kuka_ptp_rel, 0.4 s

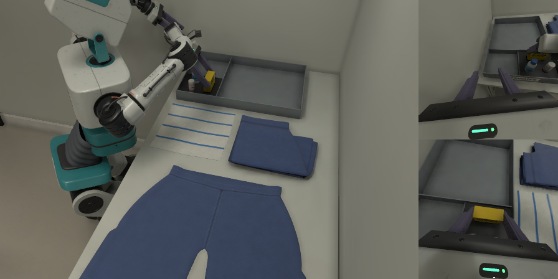R joints 115 -13 -107 73 -92 96 121, 517 33 73, 46 -39 -80, -65 -76 0, 78. L joints 106 88 -82 121 -86 61 12, 499 317 172, 70 -32 -64, -43 -90 -1, 60. Torso joints 193. Base. Camera -79 -1203 1009, 31 65 -69, 90 -43 1

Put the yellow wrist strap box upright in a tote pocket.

R: PTP_REL {A1 -0.31, A2 -0.10, A3 -0.16, A4 -0.28, A5 0.05, A6 -0.04, A7 -0.25}
R: GRIP(74.0)
